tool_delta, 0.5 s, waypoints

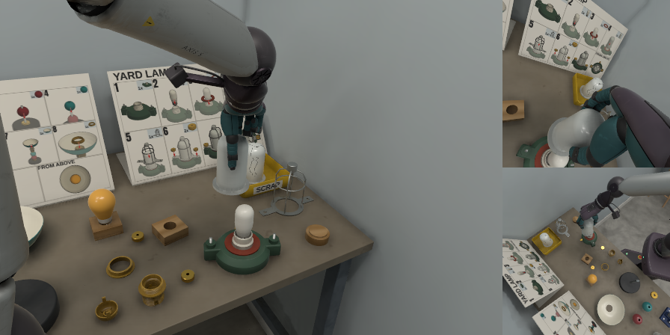R -16 331 621, 0 100 0, -3 0 100, 51, tips 15 10 124, 24 76 125, 6 76 125, -10 42 56, -22 42 51. Camera 558, 3 50 86, 100 -6 0

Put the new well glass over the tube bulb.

R472471521500500502485t501516499i499492499m500493498r500499501l501500500
